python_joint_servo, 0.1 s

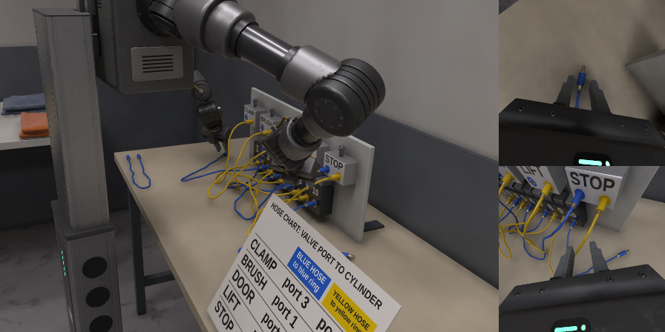R joints 55 64 -121 128 23 -41 60, 400 -265 194, 61 35 -71, 50 -87 0, 30. L joints 55 46 -108 78 -24 -40 142, 529 443 35, 43 26 -87, 51 -86 0, 30. Torso joints 944. Base. Camera -308 -1161 687, 48 80 -37, 86 -51 3
right.servo_j([0.967, 1.118, -2.114, 2.239, 0.409, -0.710, 1.043])
right.gripper.move(0.030)
left.servo_j([0.964, 0.798, -1.885, 1.369, -0.423, -0.704, 2.481])
left.gripper.move(0.030)
torso.move(0.944)
base.move(0.000, 0.000, 0.000)

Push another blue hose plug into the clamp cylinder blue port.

right.servo_j([0.966, 1.117, -2.114, 2.238, 0.411, -0.710, 1.043])
left.servo_j([0.949, 0.769, -1.906, 1.308, -0.383, -0.676, 2.473])
